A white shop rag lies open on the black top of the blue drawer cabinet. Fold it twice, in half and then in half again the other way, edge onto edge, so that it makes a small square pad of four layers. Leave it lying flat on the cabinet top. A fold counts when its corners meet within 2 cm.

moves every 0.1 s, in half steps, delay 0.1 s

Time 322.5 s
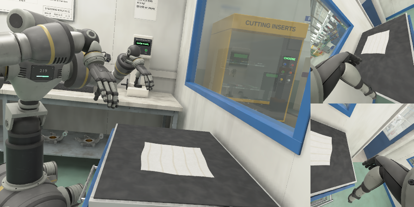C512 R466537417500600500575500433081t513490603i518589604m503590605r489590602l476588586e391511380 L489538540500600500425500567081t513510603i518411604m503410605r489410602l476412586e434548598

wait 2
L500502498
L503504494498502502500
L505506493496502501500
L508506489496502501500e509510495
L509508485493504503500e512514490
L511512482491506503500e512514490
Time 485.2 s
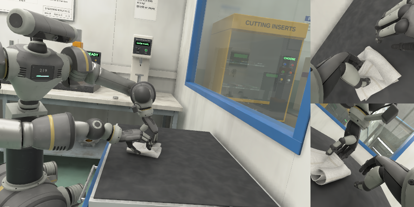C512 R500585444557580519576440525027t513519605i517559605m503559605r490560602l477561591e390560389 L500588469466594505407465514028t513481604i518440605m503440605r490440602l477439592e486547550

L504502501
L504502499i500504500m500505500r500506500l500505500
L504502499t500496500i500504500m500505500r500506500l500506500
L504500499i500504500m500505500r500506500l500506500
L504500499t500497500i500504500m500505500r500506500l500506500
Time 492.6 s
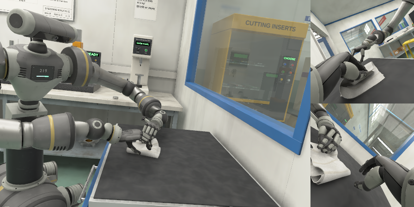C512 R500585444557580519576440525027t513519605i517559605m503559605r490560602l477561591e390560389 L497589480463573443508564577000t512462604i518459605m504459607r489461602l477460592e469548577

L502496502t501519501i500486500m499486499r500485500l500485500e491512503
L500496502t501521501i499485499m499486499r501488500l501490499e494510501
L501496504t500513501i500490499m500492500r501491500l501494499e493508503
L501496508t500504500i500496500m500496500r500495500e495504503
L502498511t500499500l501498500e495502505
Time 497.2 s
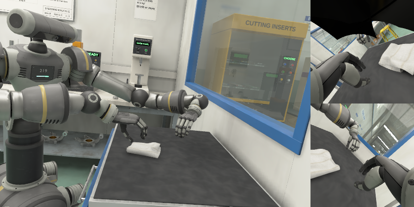C512 R492569432542590511588457521027t513519605i517559605m503559605r490560602l477561591e388539379 L537575466479592468550538577025t513479604i518442605m504442605r489441602l477440592e489552527

R494490491497502504500 L515514470500508500500
R496496497 L508508487500504500500
hold
hold
hold
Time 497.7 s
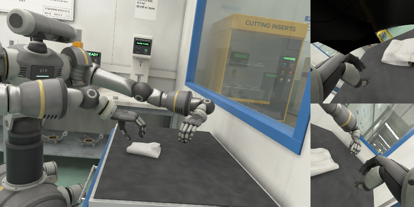C512 R491567430540591509589459521027t513519605i517559605m503559605r490560602l477561591e387536378 L540578461477592469555539574025t513479604i518442605m504442605r489441602l477440592e491541511

R504500503t500503499i500499500m500499500r500498500l500498500 L498500502504492501500t500503500i500498500m500498500r500498500l500497500
R505502505t500506499i500496500m500496500r500495500l500495500 L495498507508484501500t500506500i500494500m500494500r500494500l500494500
R508506510t500506500r500495500l500495500 L491498515511478504500t500507500i500493500m500493500r500493500l500493500
R510508510i500496500m500496500r500495500l500495500 L489496514515472505500
R512508510t500503500i500496500m500496500r500495500l500495500 L487496514517468505500
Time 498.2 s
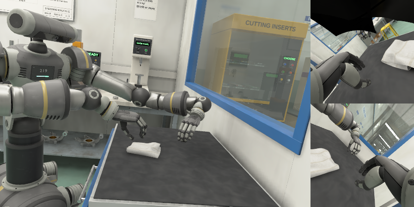C512 R493568432540591509589459521019t513525604i517556605m503555605r490555602l477556591e388536379 L538577463479594473544534583036t513485604i518436605m504436605r489435602l477434592e490550520

R512508512t500504500i500496500m500496500r500495500l500495500 L487496514515468505500e486522567
R512508512t500504500i500496500m500496500r500495500l500495500 L485498516515468507500
R510508512t500504500i500496500m500496500r500495500l500496500 L485498516515468507500
R510508512t500504500i500496500m500496500r500495500l500495500 L487500514517468505500
R510508510t500504500i500496500m500496500r500494500l501495500 L485500514517468505500
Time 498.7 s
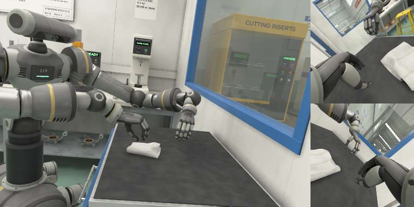C512 R496570435540591509589459521008t513529604i517550605m503550605r490548602l476550591e392538381 L535577468482597482515521597039t513486604i518435605m504434605r489434602l477433592e486556537

R510510510t500504500i500496500m500495500r500495500l501495500 L485502516517468505500
R510510510t500504500i500495500m500495500 L485504516517468505500
R510508510t500505500i500495500m500495500l500498500 L485506516517468505500
R510508510t500501500i500498500m500499500 L483506515515468505500
R510510512t501509497i500495498m500498499 L483506515515468507500
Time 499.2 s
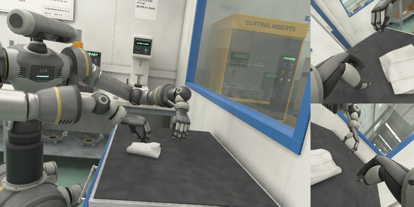C512 R499572438540591509589459521000t513535605i518544606m503543605r490542602l477544591e395540384 L531578472481598493483504599039t513486604i518435605m504434605r489434602l477433592e483555549

R510510510t502520492i499489496m500495498 L485506514517468507500
R509510508t503528485i499485493m501492496 L485508514517468505500
R508508510500500498500t502520491i499488495m501495498 L485508514517468505500
R508508510t502509496i500492497m500498499 L486508512517470505500
R509510508t501499500i501497499m499500500 L488510510517470505500
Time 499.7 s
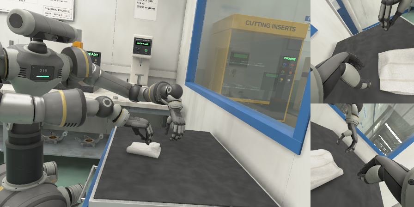C512 R501575441540591509589459521000t512541603i518545606m504542605r490542602l477544591e398542387 L526580476477597502455488588039t513486604i518435605m504434605r489434602l477433592e481552557

R509510508 L488510510517468505500
R508510510t500500499 L488510510517468505500
R506510509i500497499 L488510510517468505500
R507510507 L490510508517468505500
R509510508 L491510506517468505500
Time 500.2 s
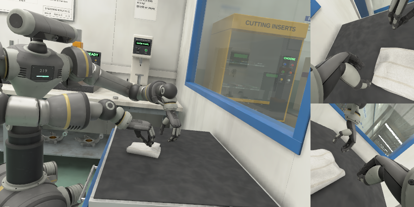C512 R504578443540591509589459521000t512537603i518545606m503542605r490542602l477544591e400544389 L523582479471595510432472567039t513486604i518435605m504434605r489434602l477433592e481551558

R508510510 L493510507517468505500
R507510507 L493512507517468505500
R507512507 L493514507515470505500
R510518512 L491518506513476504500
R513524517 L488522508509484504500
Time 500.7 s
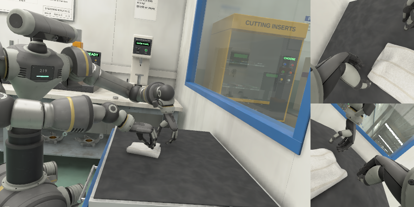C512 R506581445540591509589459521000t512537603i519545606m503542605r490542602l477544591e402546392 L520586482462592515417460539039t513486604i518435605m504434605r489434602l477433592e482552554

R512522514500500498500 L491522506504492501500
R508516510 L493516505
L495508503
hold
hold
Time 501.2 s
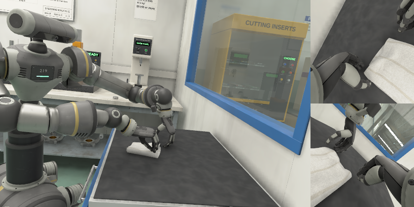C512 R508585448541591510588458521000t512537603i519545606m503542605r490542602l477544591e404550396 L518590483461591515416458534039t513486604i518435605m504434605r489434602l477433592e481553555

hold
L494502499502500500500
Ri499497499 L488504500
L486502500
L487502502
L487502502500500502500
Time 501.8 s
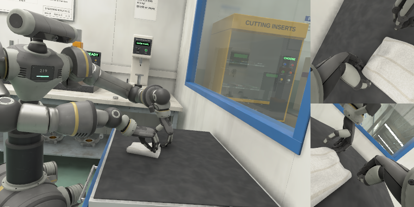C512 R508585448541591510588458521000t512537603i518544606m503542605r490542602l477544591e404550395 L516590483461591516416458533039t513486604i518435605m504434605r489434602l477433592e481553555

L486500501
L486498501
L487498502
L489496502
L491496503
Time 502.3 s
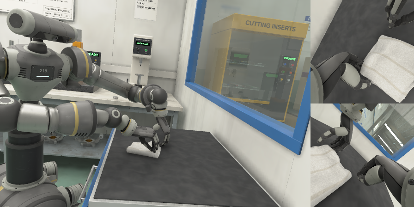C512 R508585448541591510588458521000t512537603i518544606m503542605r490542602l477544591e404550395 L512590483460590516416457533039t513486604i518435605m504434605r489434602l477433592e480553557

hold
hold
hold
L504500499t500496500i500504500m500503500r500504500l500503500
L506500499500500498500t500495500i500505500m500505500r500505500l500504500
L507500497i500505500r500505500l500504500
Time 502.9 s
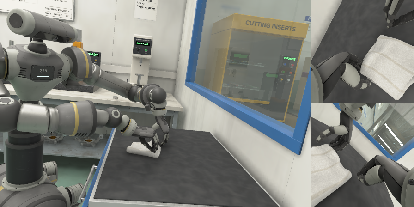C512 R508585448541591510588458521000t512537603i518544606m503542605r490542602l477544591e404550395 L512590484460590516416457533038t513486604i518435605m504435605r489434602l477433592e480553558

L505500497t500496500i500505500m500505500r500505500l500504500
L505500497t500497500i500505500m500505500r500505500l500504500
L505500497t500497500i500505500m500505500r500505500l500505500
L505498497t500497500i500505500m500505500r500506500l500505500
L507498497t500497500i500505500m500505500r500506500l500505500
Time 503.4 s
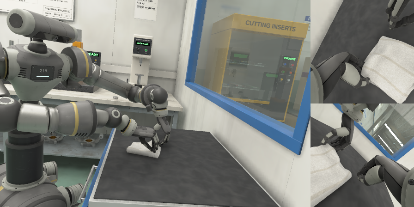C512 R508585448541591510588458521000t512537603i518544606m503542605r490542602l477544591e404550395 L513590483461591516416458533024t513480604i518443605m504443605r489443602l477440592e481553556

L506500499t500497500i500505500m500505500r500506500l500505500
L504502499t500496500i500506500m500505500r500506500l500505500
L504504499i500506500m500505500r500506500l500506500
L507504497t499496500i500506500m500505500r500506500l500506500
Lt499496500i500506500m500505500r500506500l500506500
